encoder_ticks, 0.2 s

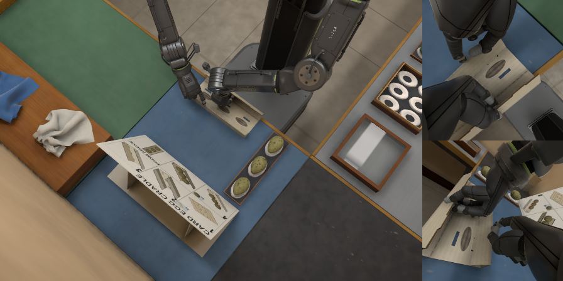R joints 55 29 -107 77 79 -15 -22, 443 -50 38, 0 2 -100, 35 94 2, 0, tips 28 65 79, 24 89 103, 5 34 54, -8 32 49, -18 31 46. L joints 43 14 -88 70 58 -71 62, 352 19 24, -73 -3 -68, -68 -2 73, 0, tips 12 -31 104, 17 -40 105, 4 -41 104, -11 -40 101, -23 -39 91. Torso joints 912. Base. Camera 890 391 1419, -24 -20 -95, -64 77 1
2670,2376,830,2921,2946,1872,1796,0,28,65,79,24,89,103,5,34,54,-8,32,49,-18,31,46,2534,2211,1048,2839,2707,1242,2749,0,12,-31,104,17,-40,105,4,-41,104,-11,-40,101,-23,-39,91,912,0,0,2048

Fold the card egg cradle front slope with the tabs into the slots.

2672,2353,838,2873,3018,1856,1726,0,27,66,80,20,85,104,5,33,54,-8,32,49,-18,32,45,2542,2194,1055,2794,2718,1246,2720,0,17,-68,81,15,-22,93,4,-39,103,-9,-34,98,-22,-39,91,911,0,0,2048
